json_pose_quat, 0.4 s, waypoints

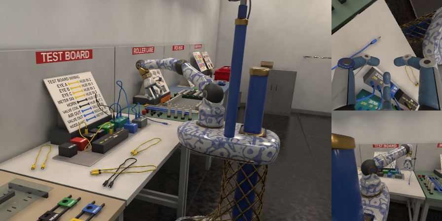R 482 -277 185, -52 8 -85, -28 92 27, 35, tips 0 -26 133, 22 13 133, -22 13 132. Base. Camera -188 1533 597, 31 -92 -25, -94 -33 5
{"arm": {"position": [0.482, -0.277, 0.185], "rotation": [0.260, 0.176, -0.945, -0.093], "gripper": 0.035, "thumb": [0.000, -0.026, 0.133], "index": [0.022, 0.013, 0.133], "middle": [-0.022, 0.013, 0.132]}, "base": [0.000, 0.000, 0.000]}

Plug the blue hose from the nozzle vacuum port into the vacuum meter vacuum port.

{"arm": {"position": [0.482, -0.276, 0.185], "gripper": 0.036, "thumb": [0.000, -0.025, 0.132], "index": [0.022, 0.013, 0.132]}, "base": [0.000, -0.037, 0.000]}
